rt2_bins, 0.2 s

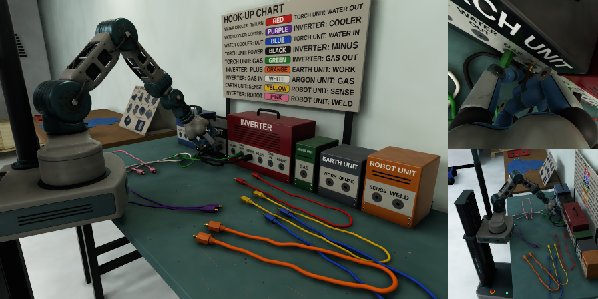R 544 348 62, 61 3 -79, 5 -100 1, 17, tips 0 -11 155, -13 0 127, 0 25 160, 24 0 97. Base. Camera 138 -742 391, 37 88 -28, 92 -39 -2

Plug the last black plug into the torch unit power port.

0 127 127 128 128 128 128 251 128 128 128 128 128 128 128 128 128 128 128 128 128 128 128
